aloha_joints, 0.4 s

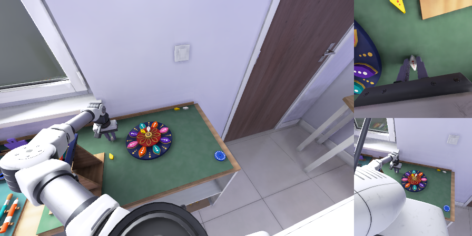R joints -49 92 113 69 80 69 -15, 836 184 778, 1 0 -100, 5 100 0, 19. Torso joints 644. Base. Camera 247 -25 1438, 67 -22 -71, -31 -95 0
[-0.859, 1.602, 1.970, 1.203, 1.394, 1.205, -0.255, 0.17, 0.644, 0.000, 0.000, 0.000]

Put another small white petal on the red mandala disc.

[-0.896, 1.687, 1.930, 1.317, 1.364, 1.245, -0.304, 0.09, 0.644, 0.000, 0.000, 0.000]
